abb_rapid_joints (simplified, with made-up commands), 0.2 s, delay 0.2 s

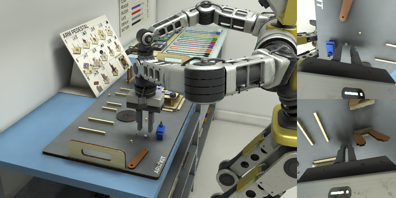R joints 99 11 -118 62 -69 72 44, 550 -76 39, 0 0 -100, 3 -100 0, 10. L joints 103 63 -112 111 -88 78 -42, 409 289 53, 0 0 -100, 100 3 0, 25. Torso joints 361. Base. Camera 97 1110 588, 31 -84 -44, -94 -35 1
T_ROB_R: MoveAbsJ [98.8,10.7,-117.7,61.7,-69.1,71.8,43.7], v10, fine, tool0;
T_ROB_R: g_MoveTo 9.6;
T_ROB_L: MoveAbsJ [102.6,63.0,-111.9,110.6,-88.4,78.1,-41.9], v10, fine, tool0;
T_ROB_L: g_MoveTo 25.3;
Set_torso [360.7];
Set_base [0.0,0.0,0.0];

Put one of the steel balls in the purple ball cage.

T_ROB_R: MoveAbsJ [108.4,9.1,-115.4,75.1,-65.8,74.4,56.7], v400, fine, tool0;
T_ROB_R: g_MoveTo 0.2;
T_ROB_L: MoveAbsJ [102.7,63.1,-111.8,110.6,-88.3,78.2,-41.9], v10, fine, tool0;
Set_base [-0.1,0.0,0.0];
